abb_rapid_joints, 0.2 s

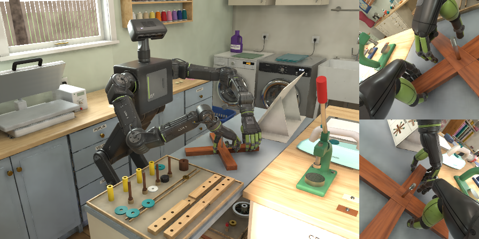R joints 52 27 -42 92 61 -77 -4, 540 -82 32, -5 6 -100, 66 75 1, 76, tips 15 1 124, 24 90 125, 6 94 125, -10 40 66, -21 39 59. L joints 85 24 -95 75 85 -45 3, 595 26 20, 0 0 -100, -66 75 0, 39, tips 16 -19 125, 22 -73 126, 4 -74 125, -12 -73 122, -28 -70 109. Torso joints 406. Base. Camera 1088 -1209 663, -54 76 -36, 82 57 -2
T_ROB_R: MoveAbsJ [51.6,26.9,-41.8,91.6,61.2,-77.2,-4.3], vmax, fine, tool0;
T_ROB_R: g_MoveTo 76.2;
T_ROB_R: Set_thumb [15.3,0.9,124.4];
T_ROB_R: Set_index [23.6,90.4,125.3];
T_ROB_R: Set_middle [6.0,94.0,125.1];
T_ROB_R: Set_ring [-9.9,40.5,66.4];
T_ROB_R: Set_little [-21.3,38.9,59.3];
T_ROB_L: MoveAbsJ [85.2,23.9,-95.0,75.0,85.2,-44.9,3.5], vmax, fine, tool0;
T_ROB_L: g_MoveTo 39.3;
T_ROB_L: Set_thumb [15.6,-19.2,124.5];
T_ROB_L: Set_index [21.7,-72.9,125.9];
T_ROB_L: Set_middle [4.5,-74.1,124.6];
T_ROB_L: Set_ring [-12.4,-73.0,121.6];
T_ROB_L: Set_little [-27.9,-69.9,109.4];
Set_torso [405.6];
Set_base [0.0,0.0,0.0];

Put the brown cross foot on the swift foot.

T_ROB_R: MoveAbsJ [53.6,27.2,-41.1,92.8,61.9,-79.6,-2.3], vmax, fine, tool0;
T_ROB_R: g_MoveTo 67.8;
T_ROB_R: Set_thumb [15.3,5.8,124.4];
T_ROB_R: Set_index [23.6,85.9,125.5];
T_ROB_R: Set_middle [6.0,88.8,125.1];
T_ROB_R: Set_ring [-10.0,41.0,66.9];
T_ROB_R: Set_little [-21.4,39.0,59.1];
T_ROB_L: g_MoveTo 23.8;
T_ROB_L: Set_thumb [15.1,-37.3,120.8];
T_ROB_L: Set_index [20.8,-58.6,122.7];
T_ROB_L: Set_middle [4.5,-72.5,124.3];
T_ROB_L: Set_ring [-12.2,-69.2,120.9];
T_ROB_L: Set_little [-27.9,-69.8,109.4];
